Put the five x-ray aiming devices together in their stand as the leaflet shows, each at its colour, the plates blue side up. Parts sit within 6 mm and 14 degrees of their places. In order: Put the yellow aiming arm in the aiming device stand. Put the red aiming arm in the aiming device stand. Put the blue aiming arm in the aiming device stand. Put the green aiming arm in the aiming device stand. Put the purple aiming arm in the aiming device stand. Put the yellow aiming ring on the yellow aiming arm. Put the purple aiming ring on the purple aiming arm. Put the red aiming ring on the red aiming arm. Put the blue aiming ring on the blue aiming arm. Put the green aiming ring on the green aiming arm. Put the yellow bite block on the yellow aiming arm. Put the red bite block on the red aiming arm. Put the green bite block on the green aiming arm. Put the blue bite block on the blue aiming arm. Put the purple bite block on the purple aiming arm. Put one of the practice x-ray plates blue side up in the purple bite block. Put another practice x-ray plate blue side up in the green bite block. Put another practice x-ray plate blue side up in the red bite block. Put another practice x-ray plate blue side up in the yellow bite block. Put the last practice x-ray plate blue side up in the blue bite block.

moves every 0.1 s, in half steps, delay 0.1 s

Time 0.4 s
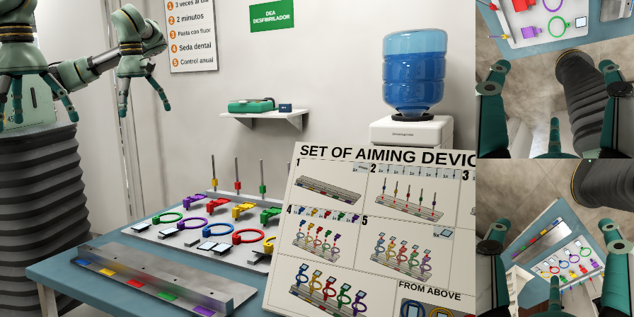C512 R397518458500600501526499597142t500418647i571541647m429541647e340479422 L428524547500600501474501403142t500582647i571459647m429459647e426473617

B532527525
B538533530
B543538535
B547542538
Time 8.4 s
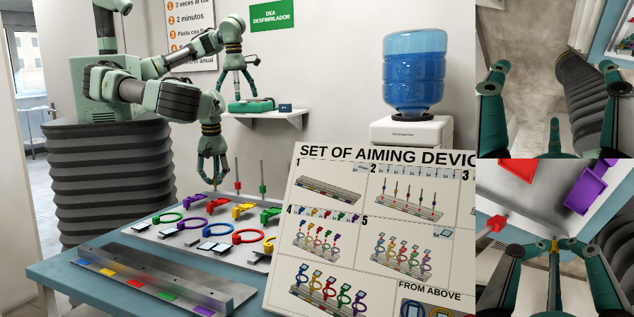C512 R476584567498599511420492559012t500486646i513506646m487506646e465516492 L495524633500600500508500400142t500582647i571459647m429459647e469473697

hold
hold
hold
R498476501
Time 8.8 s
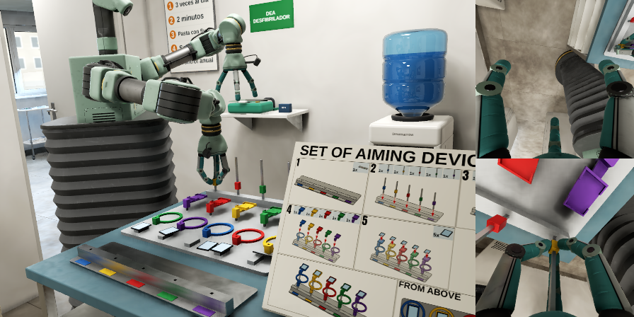C512 R476584567498599511420492559012t500486646i513506646m487506646e465516492 L495524633500600500508500400142t500582647i571459647m429459647e469473698

R496452499
R492418490
R488404474
R476424438
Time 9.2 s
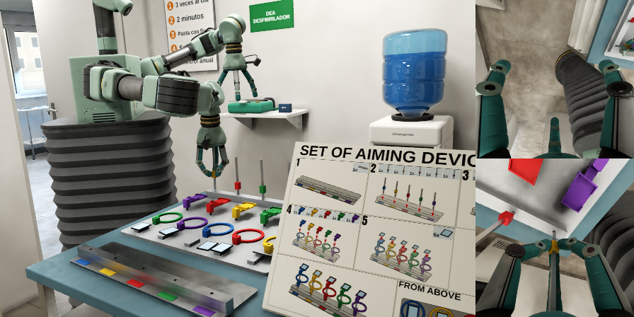C512 R476575566499599511420492559012t500486646i513506646m487506646e465512491 L495524633500600500508500400142t500582647i571459647m429459647e469473698

R464458404500502500500
R460488381500504500500
R460500372500504498500
R460504372
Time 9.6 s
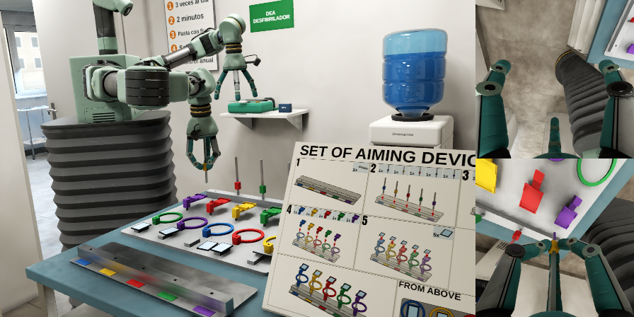C512 R471568549499599512420492560012t500486646i513506646m487506646e450506478 L495524633500600500508500400142t500582647i571459647m429459647e469473698

R455504375499502498500
R448504380
R441504382498504500500
R436504383
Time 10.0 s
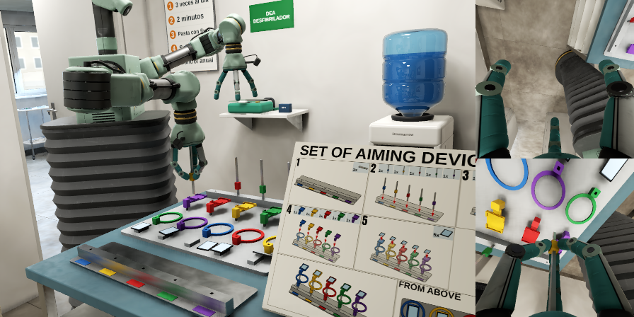C512 R461569525500599512421493561012t500486646i513506646m488506646e416505464 L495524633500600500508500400142t500582647i571459647m429459647e469473698

R436504383500504498500e344490488
R439504382e356492499
R444504379e368496508
R448502380498502500500t500506497m510497496
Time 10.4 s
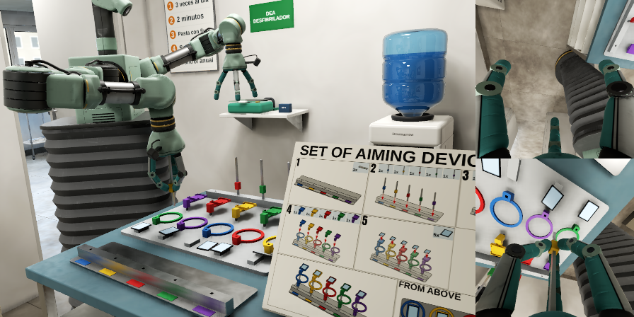C512 R452571506501599512422493563012t500486646i513506646m488506646e394503463 L495524633500600500508500400142t500582647i571459647m429459647e469473698

R448504378498504500500
R448504378
R448504378499502498500
R448504378499502498500e442486518
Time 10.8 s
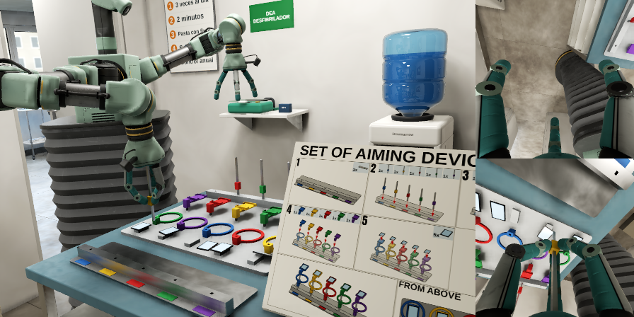C512 R443572485502599512423494564012t500486645i513507646m488507646e375501466 L495524633500600500508500400142t500582647i571459647m429459647e469473698

R448504378e455494516
R452504387499504498500
R457508401
R467510426
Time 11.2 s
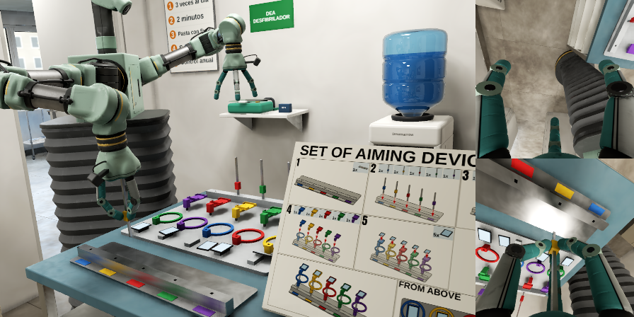C512 R434573462504599512425495565012t500486645i513507646m488507646e365499470 L495524632500600500508500400142t500582647i571459647m429459647e469473698

R476512447
R486508472
hold
hold
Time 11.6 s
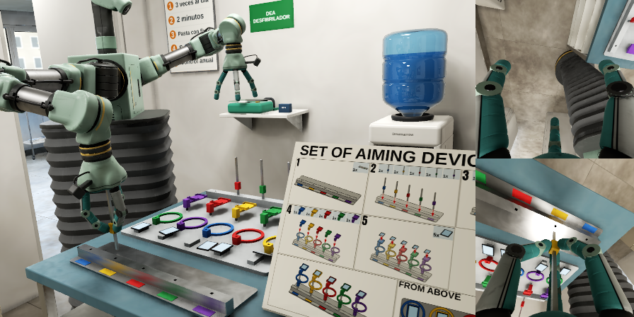C512 R431575455504599512425495566012t500486645i513506646m488507646e364498470 L495524633500600500508500400142t500582647i571459647m429459647e469473698

hold
hold
Ri489496494m509496495
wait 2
R496504499499506504500
